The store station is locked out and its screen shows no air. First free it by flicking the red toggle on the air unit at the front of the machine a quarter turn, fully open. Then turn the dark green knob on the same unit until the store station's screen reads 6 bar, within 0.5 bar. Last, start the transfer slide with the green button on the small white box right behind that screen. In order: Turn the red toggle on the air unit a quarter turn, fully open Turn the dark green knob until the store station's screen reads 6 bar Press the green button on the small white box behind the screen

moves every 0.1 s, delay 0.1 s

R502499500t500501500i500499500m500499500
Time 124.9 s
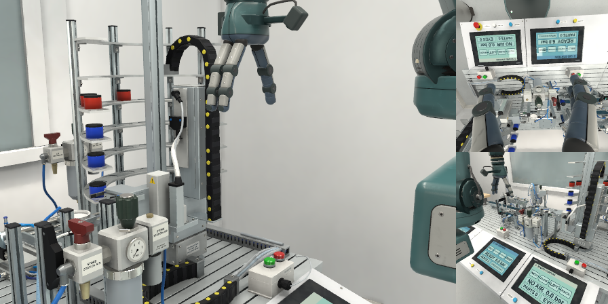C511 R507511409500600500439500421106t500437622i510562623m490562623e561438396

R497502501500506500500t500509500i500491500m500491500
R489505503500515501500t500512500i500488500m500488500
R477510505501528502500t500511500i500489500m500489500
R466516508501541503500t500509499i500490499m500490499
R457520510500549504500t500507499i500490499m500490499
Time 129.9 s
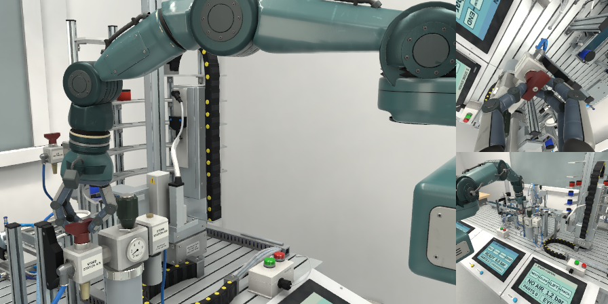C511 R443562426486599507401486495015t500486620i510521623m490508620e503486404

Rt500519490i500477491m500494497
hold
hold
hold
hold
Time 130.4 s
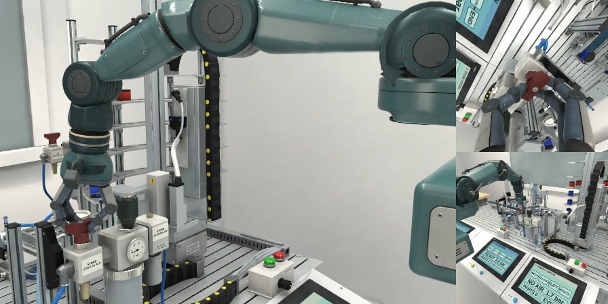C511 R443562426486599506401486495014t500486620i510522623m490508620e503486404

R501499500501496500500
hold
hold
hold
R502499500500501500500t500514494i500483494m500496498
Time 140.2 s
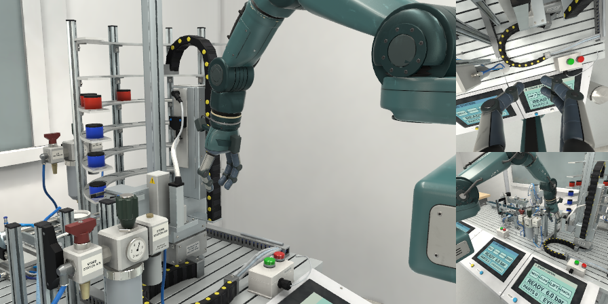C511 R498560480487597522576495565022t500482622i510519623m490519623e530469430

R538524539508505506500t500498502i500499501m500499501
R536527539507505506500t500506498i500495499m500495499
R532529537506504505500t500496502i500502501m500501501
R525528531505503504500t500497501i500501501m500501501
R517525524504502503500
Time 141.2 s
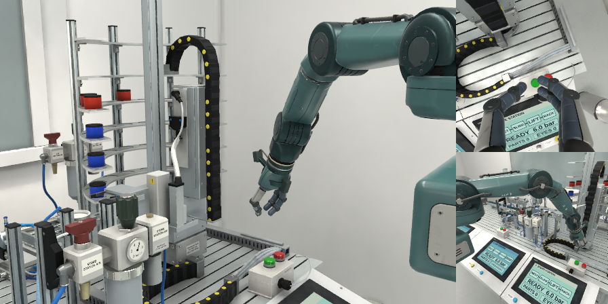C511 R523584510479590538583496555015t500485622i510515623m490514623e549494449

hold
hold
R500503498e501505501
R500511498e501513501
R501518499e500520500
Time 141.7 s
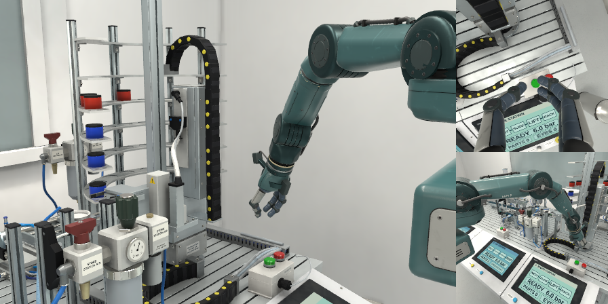C511 R522586510479590538583496555015t500485622i510515623m490514623e550494449

R500523500e500525499
R500527499e499529500
R501524499e499525500
R501517499e499520499
R501517498e500518499
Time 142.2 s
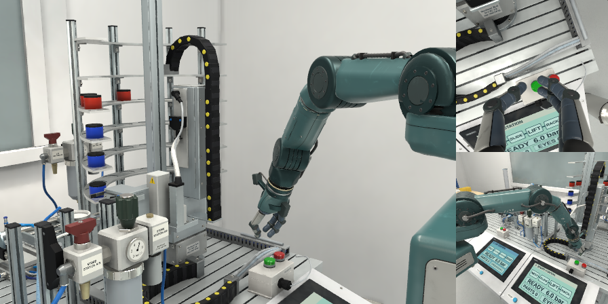C511 R522598510479590538583496555015t500485622i510515623m490514623e550507449

R501520498e501521500
R501520499e500522500
R500517499e499519499
R500510499e499512499
Re500504499
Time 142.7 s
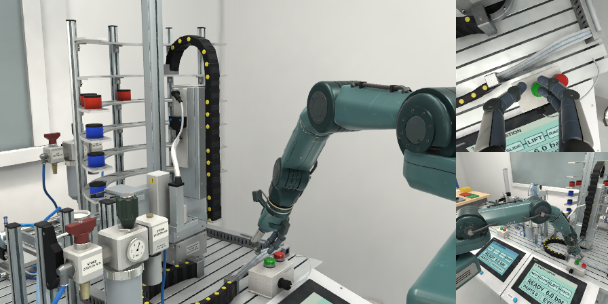C511 R522609510479590538583496555015t500485622i510515623m490514623e550517449

hold
hold
hold
hold
R500502498
R499504498
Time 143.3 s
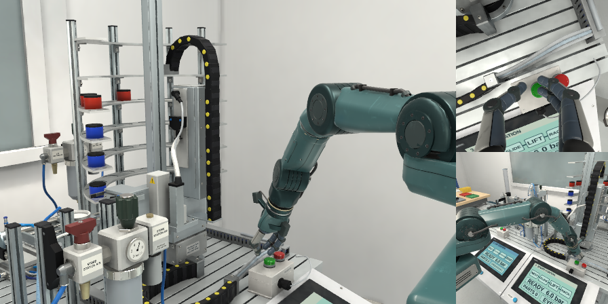C511 R522609510479590538583496555015t500485622i510515623m490514623e550518449

R500504498
R500504498
R501505499
R501506499
R500506499
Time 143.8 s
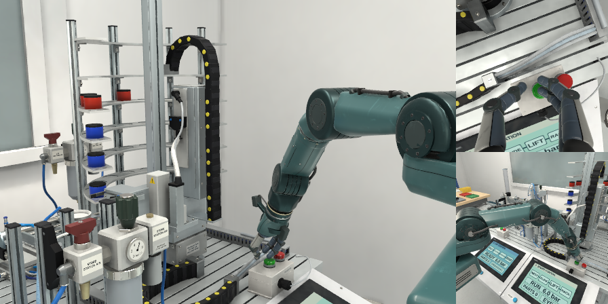C511 R522611510479590538583496555015t500485622i510515623m490514623e549521449

R500500499500500500500
R500499498m500502501
Rm500502501
hold
hold
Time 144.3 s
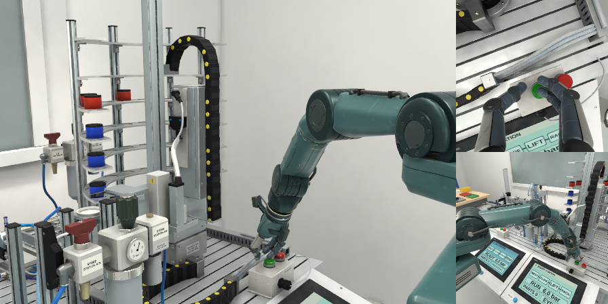C511 R522611510479590539583496555015t500485622i510515623m490514622e549521449

hold
R500499499
R500493498m500502502
R501484498t500495500i500504500m500507502
R502471496t500487500i500513500m500514500
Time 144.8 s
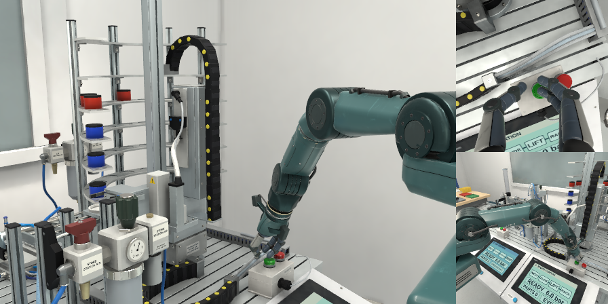C511 R522610510479590539583496555015t500485622i510515623m490515623e549520449

R505460491t500479500i500521500m500520499
R508453486t500474500i500526500m500525499
R510453483t500475500i500528499m500527499
R510459481t500471499i500529499m500528499
R510468481t500478500i500522499m500522499
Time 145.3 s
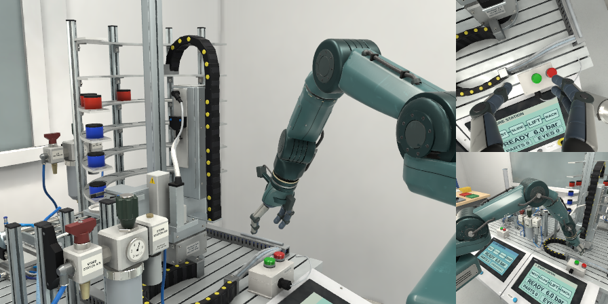C511 R525590505479590539583496555067t500459623i510540624m490541624e551498445

R508478485
R505487491i500506500
R503494495i500502500
hold
hold
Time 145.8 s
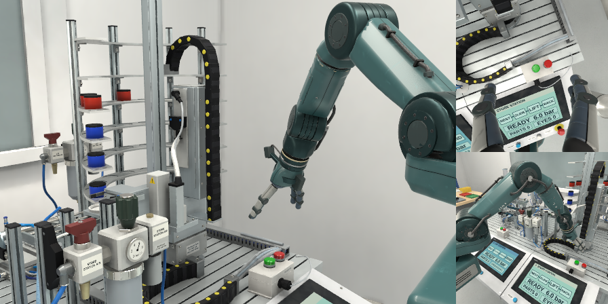C511 R528579499479590539583496555106t500437623i510563623m490563623e554487439

hold
hold
hold
R499499498
hold
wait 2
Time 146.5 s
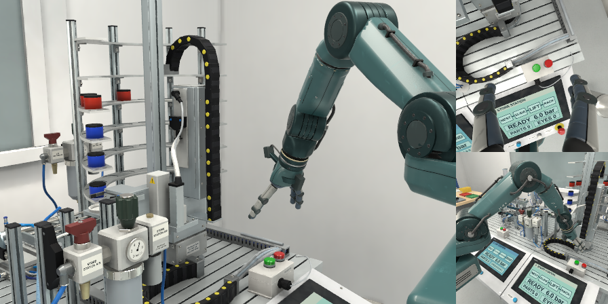C511 R528579499479590539583496555106t500437623i510563623m490563623e554487439

hold
hold
hold
hold
hold
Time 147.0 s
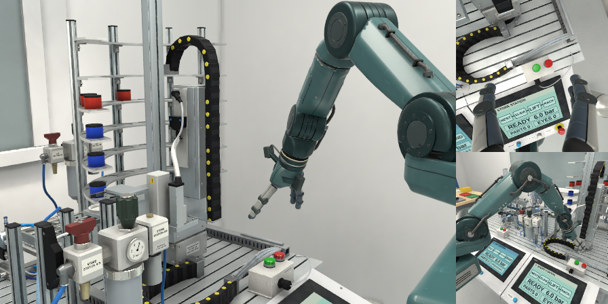C511 R528579499479590539583496555106t500437623i510563623m490563623e554487439

hold
hold
hold
hold
hold
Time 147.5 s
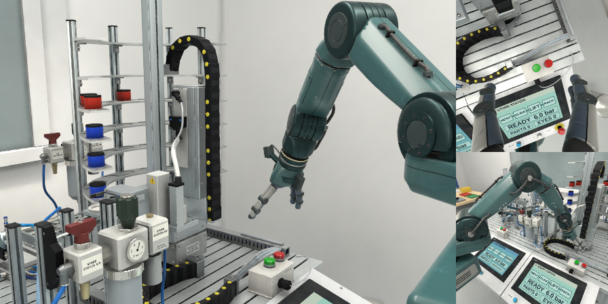C511 R528579499479590539583496555106t500437623i510563623m490563623e554487439

done
